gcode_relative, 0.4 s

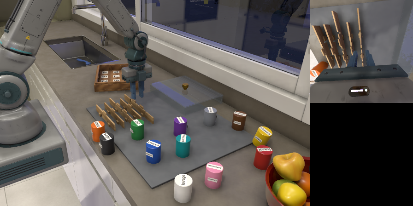R 507 14 83, 0 0 -100, 100 -3 0, 24. Base. Camera 12 -847 563, 49 74 -46, 83 -56 0

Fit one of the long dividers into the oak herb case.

G91 G1 X0.0 Y1.4 Z-44.7
